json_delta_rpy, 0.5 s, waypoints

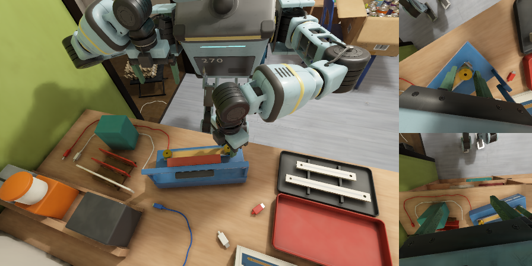R 389 -189 236, 0 0 -100, 0 100 0, 110. L 549 46 99, 0 0 -100, 76 65 0, 40. Camera 841 56 624, -54 -17 -82, -14 98 -11

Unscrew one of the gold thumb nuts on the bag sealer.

{"right": {"position": {"x": -0.1, "y": -0.2, "z": -0.4}}, "left": {"position": {"x": -0.4, "y": -0.1, "z": -0.1}, "rotation": {"roll": 0.2, "pitch": 0.0, "yaw": -0.4}, "grip": 0.18}}
